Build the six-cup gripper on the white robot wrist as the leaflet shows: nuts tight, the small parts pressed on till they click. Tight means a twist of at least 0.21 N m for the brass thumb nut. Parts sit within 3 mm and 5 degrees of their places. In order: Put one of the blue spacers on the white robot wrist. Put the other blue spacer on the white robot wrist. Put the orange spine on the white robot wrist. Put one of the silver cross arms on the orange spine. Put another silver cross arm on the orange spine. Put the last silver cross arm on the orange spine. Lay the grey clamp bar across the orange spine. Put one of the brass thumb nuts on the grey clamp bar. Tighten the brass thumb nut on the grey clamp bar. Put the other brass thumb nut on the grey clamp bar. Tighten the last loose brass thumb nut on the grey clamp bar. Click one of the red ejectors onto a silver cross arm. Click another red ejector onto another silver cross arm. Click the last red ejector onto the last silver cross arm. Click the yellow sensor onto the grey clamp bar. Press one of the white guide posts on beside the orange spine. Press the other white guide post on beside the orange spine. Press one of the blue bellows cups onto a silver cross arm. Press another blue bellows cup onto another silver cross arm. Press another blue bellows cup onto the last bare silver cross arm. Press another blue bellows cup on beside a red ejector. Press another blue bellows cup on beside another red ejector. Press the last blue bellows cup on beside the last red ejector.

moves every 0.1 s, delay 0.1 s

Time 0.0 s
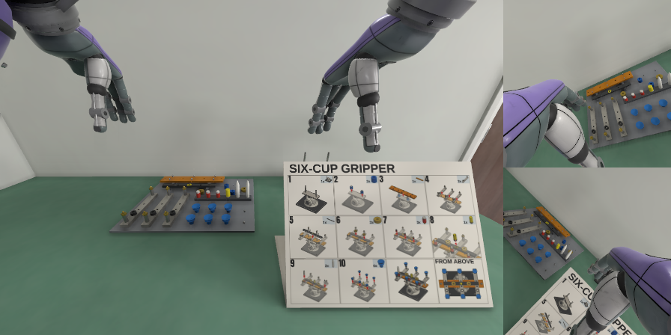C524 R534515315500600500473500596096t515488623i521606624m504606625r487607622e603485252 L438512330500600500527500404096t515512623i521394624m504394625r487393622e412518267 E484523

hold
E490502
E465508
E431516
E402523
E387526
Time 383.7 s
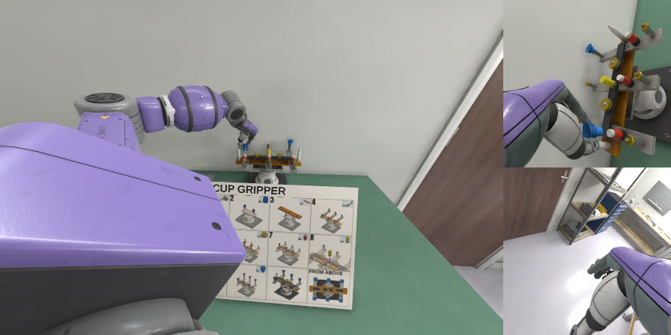C532 R616511163500600500596500529096t515488623i521606624m504606625r487607622e548507116 L495572414473591531428503431011t515472624i515437625m507455562r489457556e432525333 E563532

L528487527504517503500
L528487527505517504500
L528488527505516504500
L528492526505516505500
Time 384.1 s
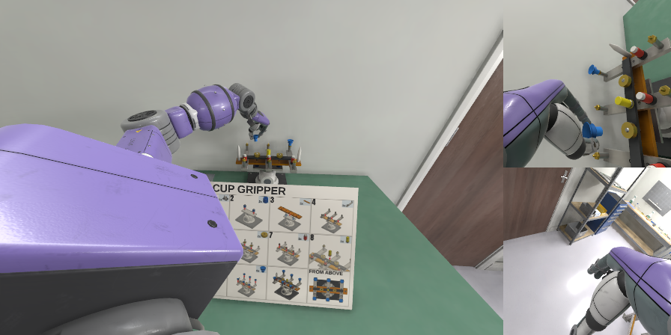C532 R616511163500600500596500529096t515488623i521606624m504606625r487607622e548507116 L507567426478588542413502450011t515472624i515437625m507455562r489457556e445535340 E563532

L528495526505516505500
L526500524505514506500
L525506522505513506500
L519514517505510505500
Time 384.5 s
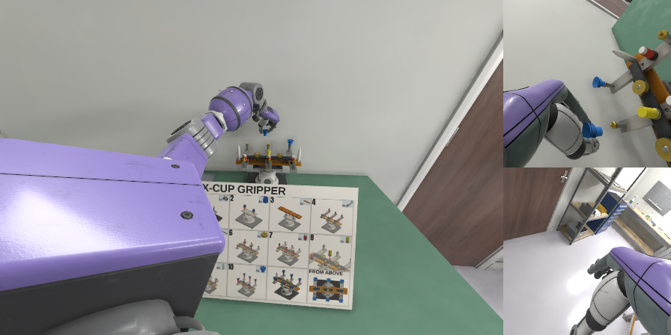C532 R616511163500600500596500529096t515488623i521606624m504606625r487607622e548507116 L518566436482584551405498470011t515472624i515437625m507455562r489457556e465542345 E563532

L511521511504506503500
L503521506502503502500
L500516503
L500510501
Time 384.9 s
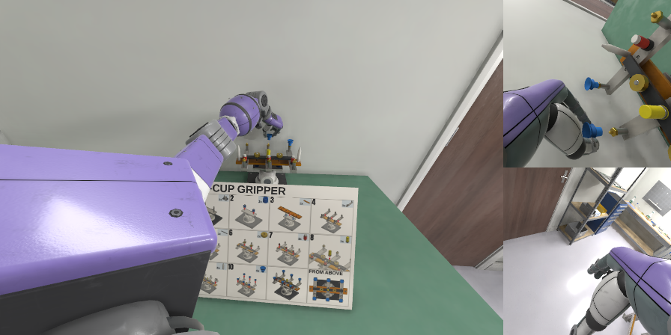C532 R616511163500600500596500529096t515488623i521606624m504606625r487607622e548507116 L523574440483582555403495478011t515472624i515437625m507455562r489457556e476543346 E563532

L500506501
hold
L500501500
hold
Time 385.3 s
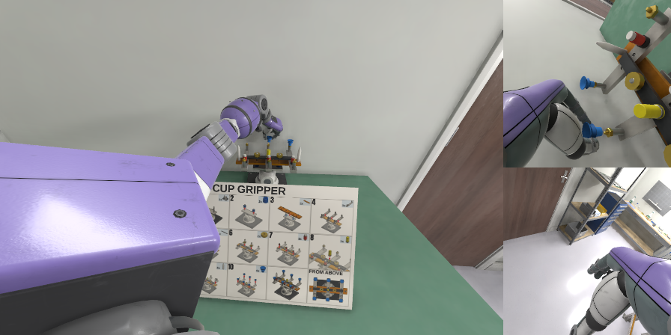C532 R616511163500600500596500529096t515488623i521606624m504606625r487607622e548507116 L523576441483582555403495478011t515472624i515437625m507455562r489457556e477544346 E563532

hold
L498501500
L497503501
L498504501
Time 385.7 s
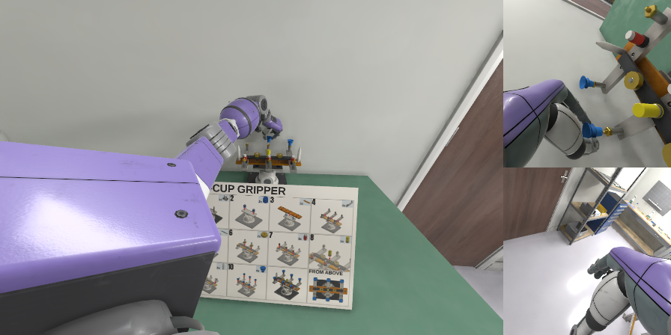C532 R616511163500600500596500529096t515488623i521606624m504606625r487607622e548507116 L522576441483582555403495478011t515472624i515437625m507455562r489457556e476544346 E563532

L500504500
L501504500
L500504500
L500504500
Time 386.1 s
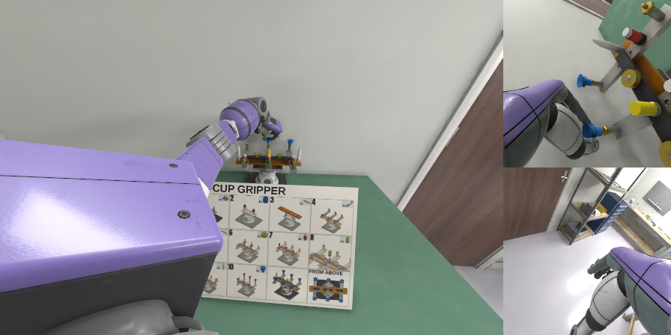C532 R616511163500600500596500529096t515488623i521606624m504606625r487607622e548507116 L522578441483582555403495478011t515472624i515437625m507455562r489457556e476545346 E563532

hold
L500502500
hold
hold
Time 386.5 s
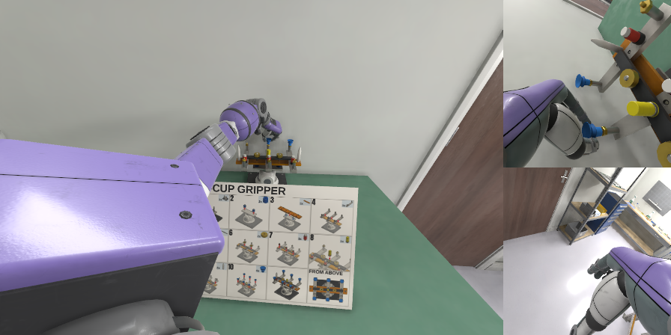C532 R616511163500600500596500529096t515488623i521606624m504606625r487607622e548507116 L522579441483582555403495478011t515472624i515437626m507455562r489457556e476545346 E563532

hold
Lt501486496i502515495
Lt500495499i501505499
Lt500501500i500499500
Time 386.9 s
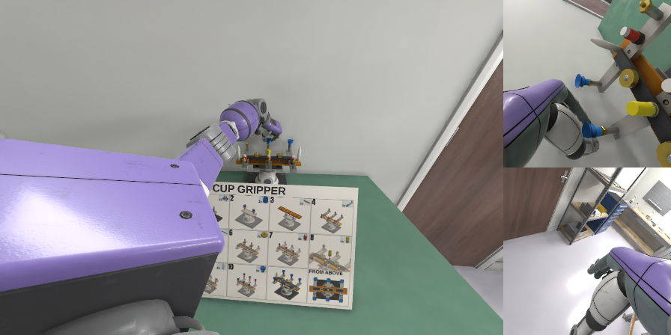C532 R616511163500600500596500529096t515488623i521606624m504606625r487607622e548507116 L522579441483582555403495478011t515472624i515437626m507455562r489457556e476545346 E563532

Lt500501500i500499500
Lt500502500i500499500
Lt500502500i500498500
Lt500505500i500494500m500501502r500501502
Lt500506500i500492500m500501506r500501505
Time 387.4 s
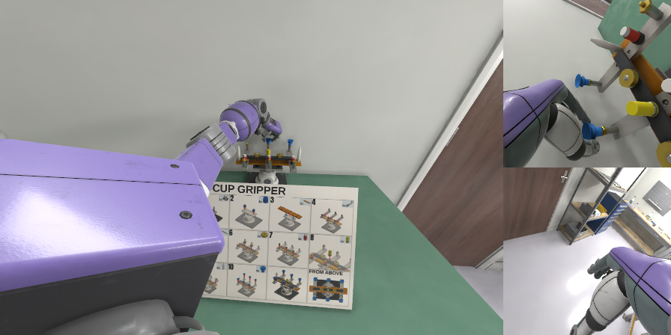C532 R616511163500600500596500529096t515488623i521606624m504606625r487607622e548507116 L522579441483582555403495478015t515475624i515434626m507455562r489457556e476545345 E563532

Lt500504500m500502507r501501505
Lm499501507r501501506
Li500500499m499500506r500501505
Lr500501504
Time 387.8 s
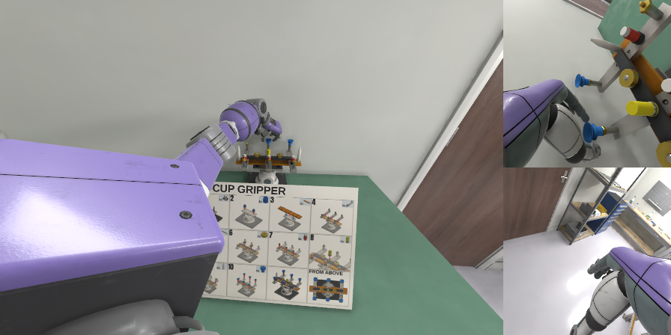C532 R616511163500600500596500529096t515488623i521606624m504606625r487607622e548507116 L522579441483582555403495478023t514480624i515426626m507457570r490459562e476545346 E563532

hold
L499496500501501498500
L498493499502501496500
L497491499502501496500m500500501
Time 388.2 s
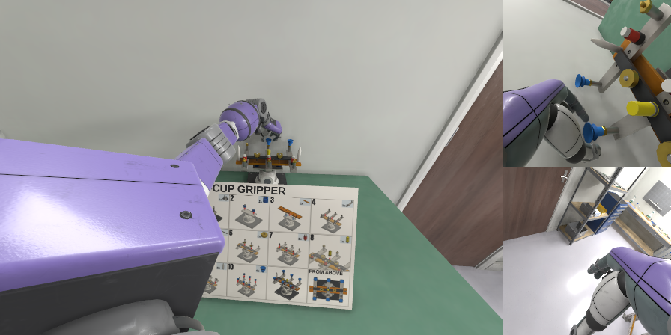C532 R616511163500600500596500529096t515488623i521606624m504606625r487607622e548507116 L522578441484582556402496478024t514480624i515426625m506457573r490460566e475546345 E563532

L498491499502501496500
L499493500501501497500
L499496500501501498500
hold
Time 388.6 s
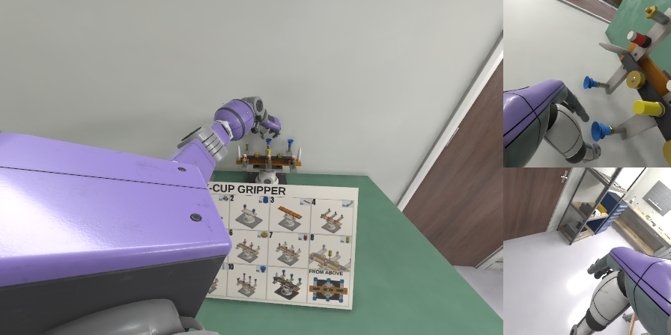C532 R616511163500600500596500529096t515488623i521606624m504606625r487607622e548507116 L521575441489581558402502480024t514480624i515426625m506457574r490460566e471546345 E563532

hold
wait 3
L501500500
hold
hold
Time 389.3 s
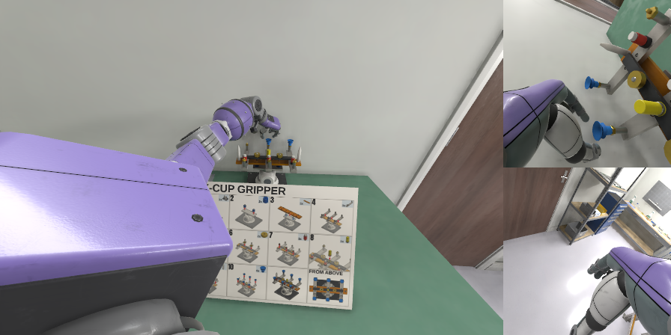C532 R616511163500600500596500529096t515488623i521606624m504606625r487607622e548507116 L521574441490581558402503480024t514480624i515426625m506457574r490460566e470546345 E563532

hold
L500500501499500500500t501495500i500504500
L501500501t501489500i500510500
Lt500489500i500511500
